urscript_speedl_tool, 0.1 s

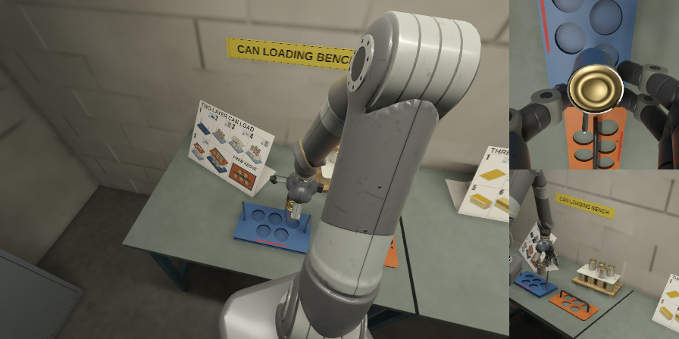R 150 752 460, 1 100 1, 26 -1 97, 43, tips 0 -33 175, 30 31 178, 0 33 178, -30 94 176. Base. Camera 927, 0 76 65, 100 0 0

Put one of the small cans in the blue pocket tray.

speedl(in_tool([0.044, -0.128, 0.101, 0.04, 0.02, 0.29]), a=5)
rq_move(208)
set_thumb([0.000, 0.000, 0.000])
set_index([0.000, 0.000, 0.000])
set_middle([0.000, 0.000, 0.000])
set_ring([0.000, 0.000, 0.000])
set_base([0.000, 0.000, 0.00])
